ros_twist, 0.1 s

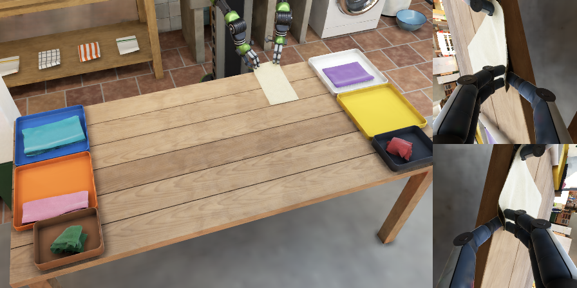R 485 -61 28, 68 42 -60, 51 32 80, 0, tips 0 -11 145, 12 6 147, -12 4 147. L 485 63 30, 69 -40 -60, -52 30 -80, 0, tips 0 9 145, 12 -7 147, -12 -5 147. Base. Camera 2161 -784 1393, -64 19 -74, 29 96 0

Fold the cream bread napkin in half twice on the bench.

right_twist: {linear: {x: 0.014, y: -0.003, z: 0.100}, angular: {x: 0.06, y: -0.10, z: 0.00}}
right_gripper: {position: 0.000}
right_thumb: {thumb_x: 0.000, thumb_y: 0.000, thumb_z: 0.000}
right_index: {index_x: 0.000, index_y: 0.000, index_z: 0.000}
right_middle: {middle_x: 0.000, middle_y: 0.000, middle_z: 0.000}
left_twist: {linear: {x: 0.016, y: -0.003, z: 0.100}, angular: {x: -0.07, y: -0.09, z: 0.00}}
left_gripper: {position: 0.000}
left_thumb: {thumb_x: 0.000, thumb_y: 0.014, thumb_z: 0.010}
left_index: {index_x: 0.000, index_y: 0.000, index_z: 0.000}
left_middle: {middle_x: 0.000, middle_y: 0.000, middle_z: 0.000}
cmd_vel: {linear: {x: 0.000, y: 0.000}, angular: {z: 0.00}}
